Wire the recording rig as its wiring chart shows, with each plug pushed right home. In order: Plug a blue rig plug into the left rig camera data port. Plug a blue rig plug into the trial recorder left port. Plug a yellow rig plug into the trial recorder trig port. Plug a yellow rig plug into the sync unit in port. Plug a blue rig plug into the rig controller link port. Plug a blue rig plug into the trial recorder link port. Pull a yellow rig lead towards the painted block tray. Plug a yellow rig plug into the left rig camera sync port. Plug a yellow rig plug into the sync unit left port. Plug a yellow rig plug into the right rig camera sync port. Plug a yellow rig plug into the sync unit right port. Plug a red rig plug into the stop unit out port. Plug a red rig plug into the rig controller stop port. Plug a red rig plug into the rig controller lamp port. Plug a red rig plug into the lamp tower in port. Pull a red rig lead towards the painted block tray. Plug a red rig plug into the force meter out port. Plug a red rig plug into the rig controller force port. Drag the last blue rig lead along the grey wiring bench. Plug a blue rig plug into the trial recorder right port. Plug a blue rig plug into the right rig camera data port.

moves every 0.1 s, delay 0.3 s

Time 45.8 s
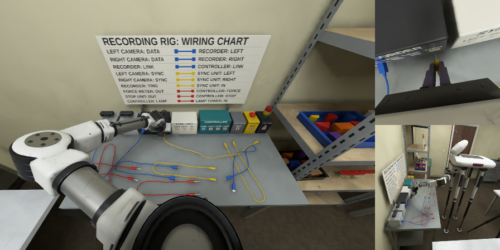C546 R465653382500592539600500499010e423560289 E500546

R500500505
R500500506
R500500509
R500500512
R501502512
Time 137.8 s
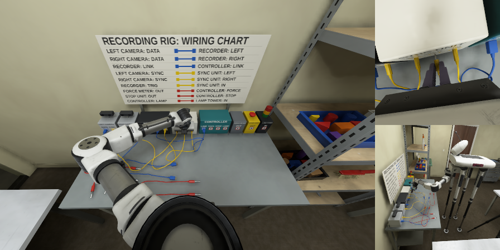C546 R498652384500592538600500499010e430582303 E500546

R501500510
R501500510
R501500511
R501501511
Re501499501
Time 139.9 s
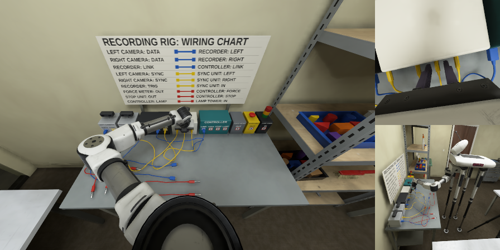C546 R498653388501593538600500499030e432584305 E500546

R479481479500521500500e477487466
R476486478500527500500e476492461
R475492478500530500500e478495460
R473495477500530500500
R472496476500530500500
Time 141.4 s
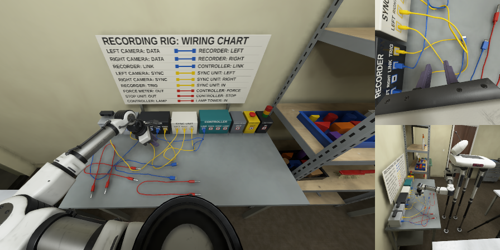C546 R458640353538592512529500404030e412580260 E500546

R462504469499529500500
R462504469499529500500
R462505470500529500500
R463506470500529500500e500497493
R464506471500529500500e500494494
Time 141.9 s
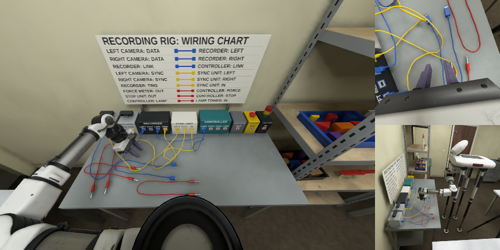C546 R439642337539592492480500402030e412582252 E500546

R465507473500529501500e499493496
R467508474500530501500e500495497
R469507476499530501500e500497497
R471506478499529500500e500494497
R474510480499527500500e500498496
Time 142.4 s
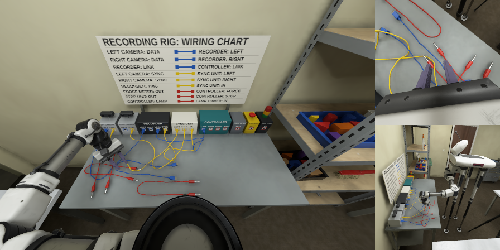C546 R420645322531592474434501425030e412580248 E500546

R476509482500524500500e500497494
R479511484500519500500e500498494
R481512486500514500500
R486512490500509501500
R492512494500505501500
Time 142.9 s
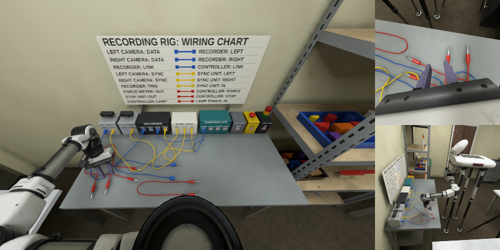C546 R406650311516591462407501463030e412580246 E500546

R497509497
R498505499
hold
hold
hold
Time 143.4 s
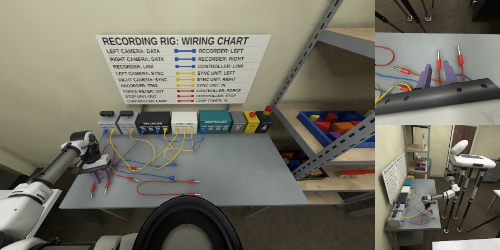C546 R401655308511591461403500474030e412581244 E500546

hold
R500507500503500500500
R500515500505500501500
R500520499505500501500
R500519500503500501500
R500516500
R499511500e500501502
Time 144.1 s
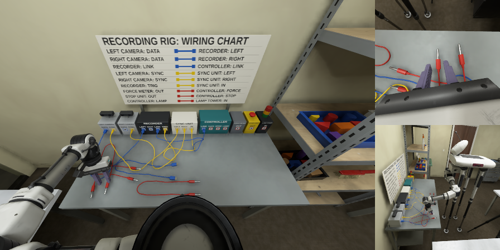C546 R401659308510593465403500474030e412583242 E500546

R500506500e500499501
hold
hold
hold
hold
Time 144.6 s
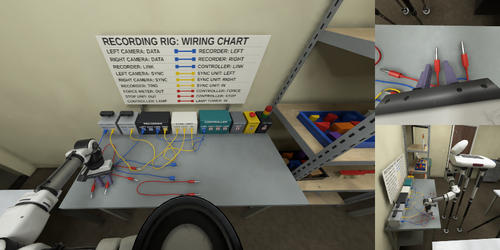C546 R401665308509594466403500474030e412586242 E500546

R500500500500500500470
hold
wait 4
R502495500
R506486501
R515478505500496500500
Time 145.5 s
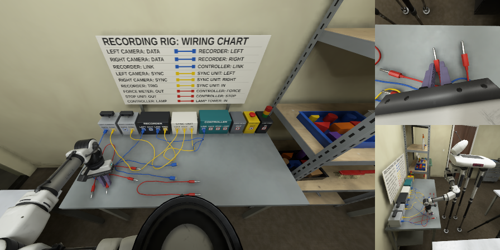C546 R401665308509594466403500474012e412586242 E500546

R528475509500491500500
R541476513500484500500e499493503
R550479516499479500500
R555483517499475499500
R557487518499473499500e500505505
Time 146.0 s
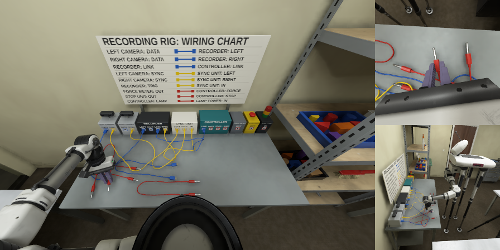C546 R407658309511594467405500468012e412584241 E500546

R558489519500472499500e500505507
R559491519500473499500e500505508
R560492519500474498500e501508512
R561493520500475498500e501508515
R562494520500476499500e501509518
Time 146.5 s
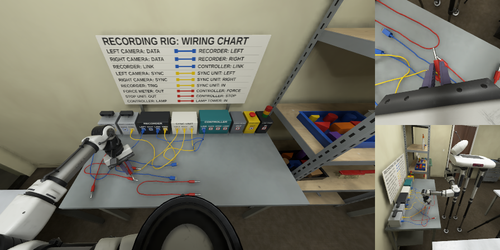C546 R435649318524594474427499432012e412584244 E500546

R562495520500477499500e501506522
R562495521500477499500
R562496521500478499500
R563497520500478499500
R563497520500478499500e506504537
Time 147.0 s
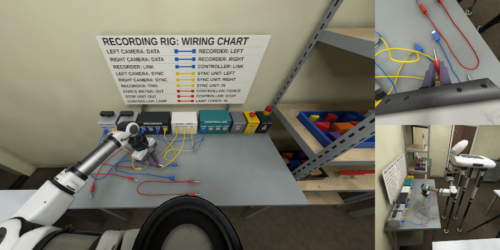C546 R466645328534593486463500407012e412587252 E500546

R563498520501478499500e509500542
R562498520501479499500
R563499520501479499500
R562499520500478499500
R563500520500478499500
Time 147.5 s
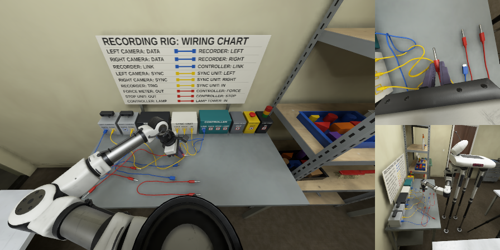C546 R498644338537593500501500400012e415589271 E500546

R562500520501478499500e534503556
R562501519501478499500e541502556
R562501519501477499500
R561502519501477499500
R560503519501477499500
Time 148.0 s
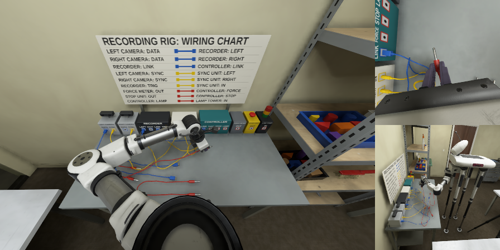C546 R530643348535592514537500407012e428591299 E500546

R559503519501476499500e562506542
R559503519501475499500e565505537
R558504518501474499500e570502532
R556505518501473499500
R553505518501472500500
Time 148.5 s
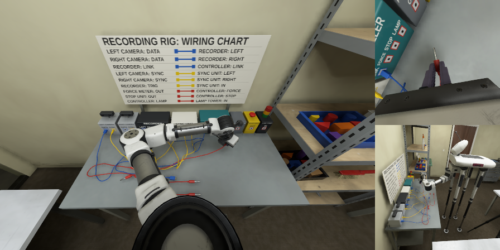C546 R561645357528592528571500429012e456595324 E500546

R550506517501472500500
R546507516501473500500e567503506
R542508516501476500500e561498502
R535509517501481500500
R528509518500486500500
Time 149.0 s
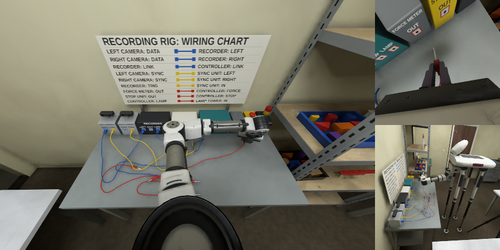C546 R589647366512592538595500469012e492597336 E500546

R519508517500491499500
R510507515
R503505511
R501502506
hold
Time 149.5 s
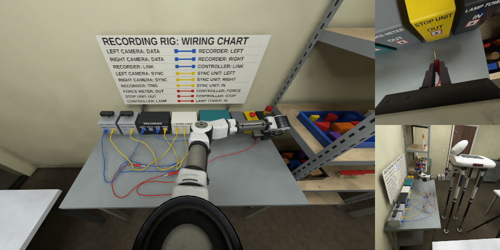C546 R607652374500591541600500499012e517597335 E500546

hold
R499500500
hold
hold
hold
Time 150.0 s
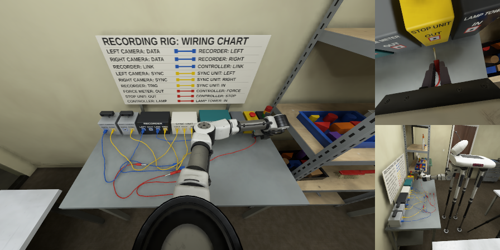C546 R608653377501591541600499500012e519597335 E500546

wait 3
R502500503499500500500
R504499507498500500500
R505499509498501500500
R504499509
R503500508
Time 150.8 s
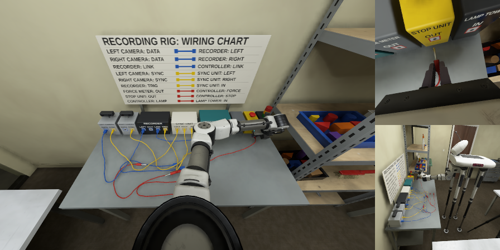C546 R608653377500592540600500500012e519597335 E500546

R501500506
R500500505
R500500505499500500500
R500500506
R500500507
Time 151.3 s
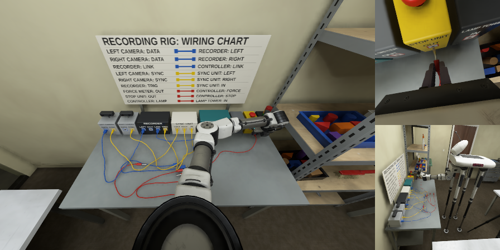C546 R610653381501592539600500499012e522597334 E500546

R500500508
R500500509
R500500509
R500500511e503496500
R501500511e503495500
